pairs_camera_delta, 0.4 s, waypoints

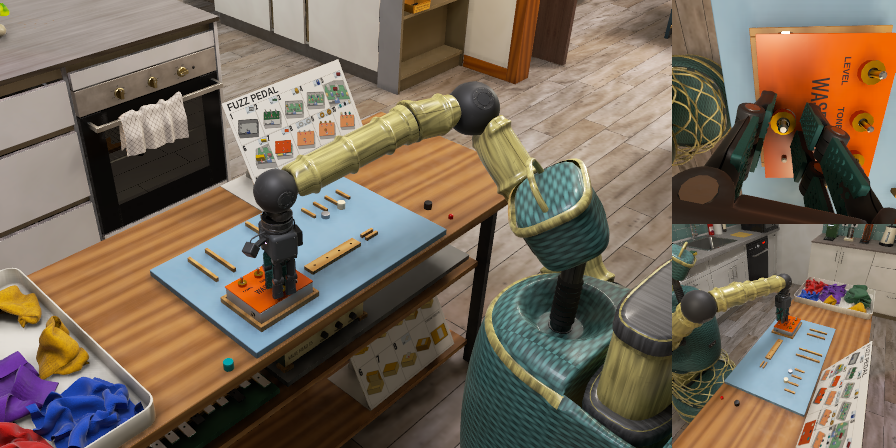R -118 126 1580, 0 83 56, -46 -50 73, 27. Base. Camera 1080, 0 -83 -57

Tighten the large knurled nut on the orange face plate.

position x=+0 y=+0 z=+0 rotation rx=+0.0 ry=-43.4 rz=-29.7 | base forward=+0 left=+0 turn_left=+0.0
